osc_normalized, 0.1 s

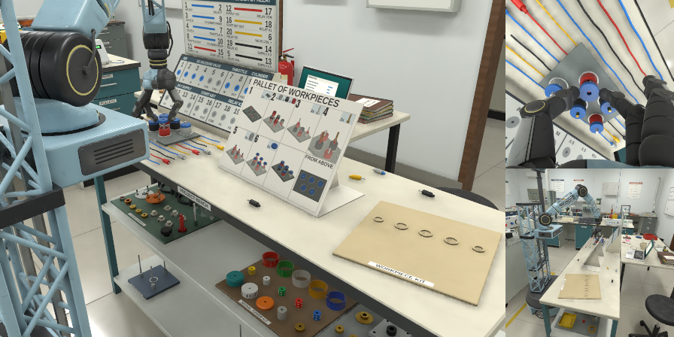R 617 441 88, -1 1 -100, -64 77 2, 34, tips 0 -31 176, 30 100 174, 0 27 178, -30 100 175. Base. Camera -310 -841 566, 68 62 -41, 67 -74 -1

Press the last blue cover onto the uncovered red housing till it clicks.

[0.000, -0.003, -0.004, 0.000, 0.000, 0.000, 0.74, 0.000, 0.000, 0.000, 0.000, 0.000, 0.000, 0.000, 0.000, 0.000, 0.000, 0.000, 0.000, 0.000, 0.000, 0.000]
